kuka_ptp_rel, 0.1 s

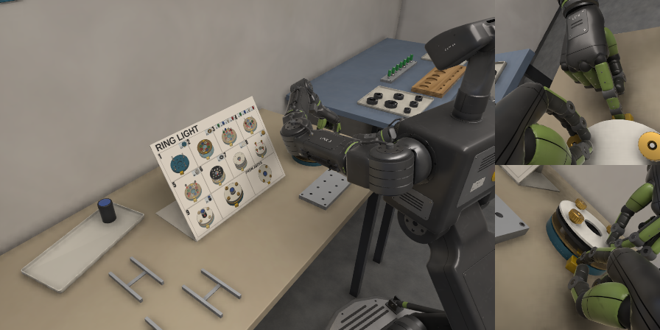R joints 52 57 -81 131 15 -47 59, 414 -97 842, 27 18 -95, 78 54 32, 0, tips 33 78 94, 28 110 121, 5 40 64, -10 38 59, -22 38 55. L joints 78 3 -71 51 105 -85 -72, 508 -58 904, -1 1 -100, 46 89 0, 3, tips 19 -39 122, 23 -50 122, 8 -64 125, -10 -43 56, -22 -42 51. Torso joints 377. Base. Camera -379 850 1614, 71 -44 -55, -54 -84 -2

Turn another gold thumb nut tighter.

R: PTP_REL {A1 -0.01, A2 -0.01, A3 0.01, A4 0.05, A5 -0.04, A6 -0.05, A7 0.02}
L: PTP_REL {A1 -0.48, A2 0.67, A3 -0.09, A4 1.25, A5 0.04, A6 -0.21, A7 0.53}
L: GRIP(0.2)
